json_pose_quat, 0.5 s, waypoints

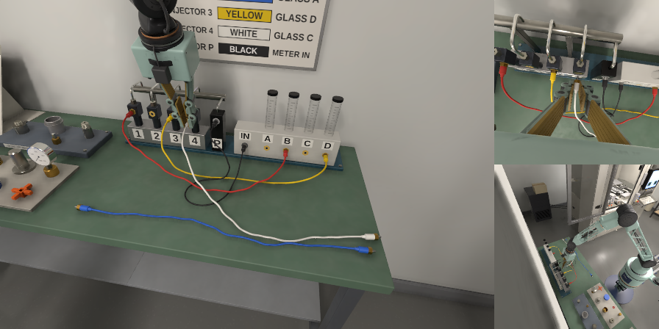R 797 -411 146, 31 0 -95, 0 -100 0, 12. Base. Camera 160 -681 508, 78 11 -61, 16 -99 3
{"arm": {"position": [0.797, -0.411, 0.146], "rotation": [0.001, 0.988, -0.002, 0.155], "gripper": 0.012}, "base": [0.000, 0.000, 0.000]}

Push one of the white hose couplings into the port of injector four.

{"arm": {"position": [0.809, -0.411, 0.146], "rotation": [0.002, 0.988, -0.006, 0.155], "gripper": 0.000}}
